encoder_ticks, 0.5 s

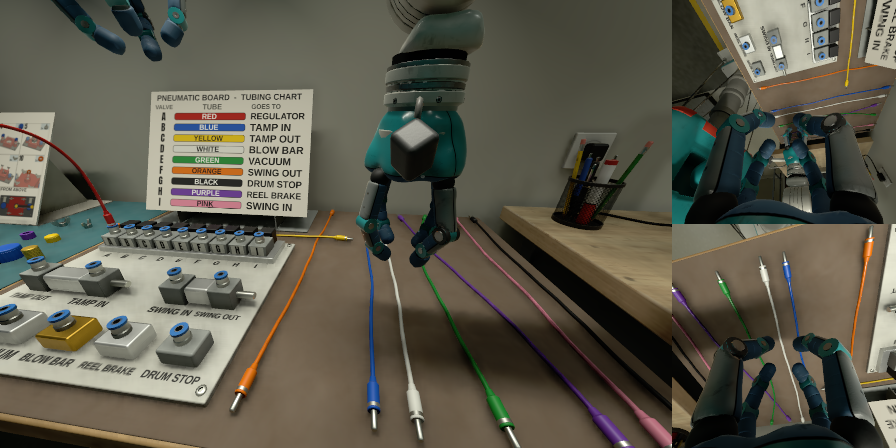R joints 118 34 -113 111 111 -52 59, 375 -70 130, 2 -1 -100, 90 43 1, 32, tips 0 -23 124, 22 0 123, 0 23 123, -23 0 123. L joints 93 61 -61 95 119 -96 -98, 435 184 322, -11 -27 -96, 91 35 -21, 32, tips 0 23 123, 22 0 123, 0 -23 123, -22 0 123. Torso joints 485. Base. Head 0 25. Camera 168 0 249, 91 0 -42, 0 -100 0
3391,2439,766,3310,3314,1454,2722,32,0,-23,124,22,0,123,0,23,123,-23,0,123,3101,2742,1356,3129,3404,958,937,32,0,23,123,22,0,123,0,-23,123,-22,0,123,485,0,0,2048,2047,2333

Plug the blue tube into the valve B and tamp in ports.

3393,2440,767,3311,3315,1453,2723,32,0,-23,123,22,0,123,0,23,123,-23,0,123,3101,2744,1357,3132,3405,958,939,32,0,23,123,23,0,123,0,-23,123,-23,0,123,485,-5,8,1941,2047,2333
